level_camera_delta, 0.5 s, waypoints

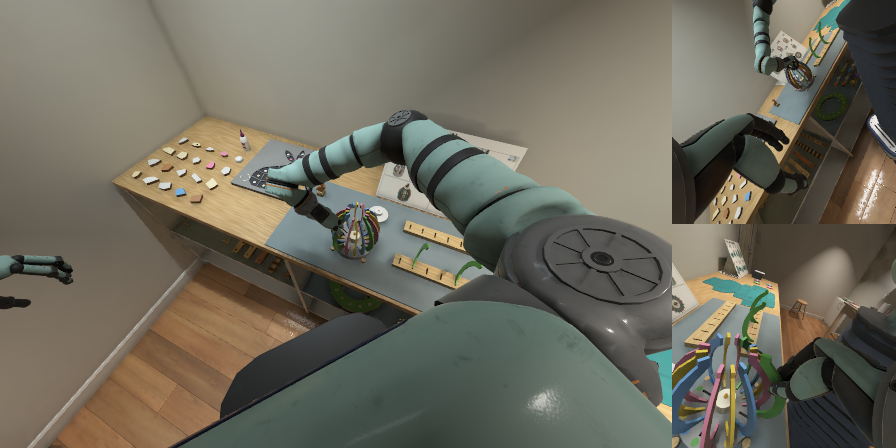R 9 530 361, 34 91 25, 66 -4 -75, 1, tips 13 32 105, 18 44 106, 3 46 105. L -495 376 126, 1 100 1, -71 2 -71, 46, tips 12 -10 104, 18 -69 106, 3 -69 106. Base. Head -25 55. Camera 711, 0 82 57, 100 0 0

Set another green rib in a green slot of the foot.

R516506510504510503499t501506498i500498500m500498499 L500500500500500500501t500500500i500500500m500500500
